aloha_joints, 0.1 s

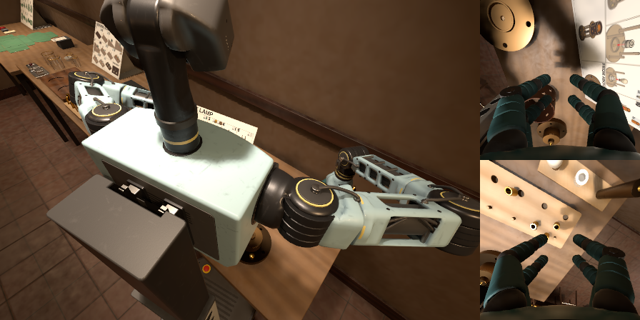R joints 82 68 -107 106 -99 68 -65, 429 -319 155, 0 1 -100, 26 -96 -1, 36, tips 19 -25 131, 19 27 131, -19 28 131, -19 -28 131. L joints 84 72 -107 133 -108 75 46, 336 240 191, 0 0 -100, 96 -30 0, 27, tips 19 22 131, 19 -21 131, -19 -21 131, -19 21 131. Torso joints 792. Base. Camera -162 -220 857, 62 31 -72, 46 -89 2
[1.463, 1.258, -1.869, 2.317, -1.877, 1.301, 0.805, 0.24, 0.019, 0.022, 0.131, 0.019, -0.021, 0.131, -0.019, -0.021, 0.131, -0.019, 0.021, 0.131, 1.436, 1.187, -1.862, 1.847, -1.735, 1.181, -1.139, 0.32, 0.019, -0.025, 0.131, 0.019, 0.027, 0.131, -0.019, 0.028, 0.131, -0.019, -0.028, 0.131, 0.792, 0.000, 0.000, 0.000]

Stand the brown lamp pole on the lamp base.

[1.463, 1.257, -1.869, 2.316, -1.877, 1.301, 0.805, 0.24, 0.019, 0.022, 0.131, 0.019, -0.022, 0.131, -0.019, -0.021, 0.131, -0.019, 0.021, 0.131, 1.482, 1.129, -1.863, 1.598, -1.623, 1.196, -1.367, 0.22, 0.019, -0.022, 0.130, 0.019, 0.021, 0.130, -0.019, 0.022, 0.130, -0.019, -0.022, 0.130, 0.792, 0.000, 0.000, 0.000]
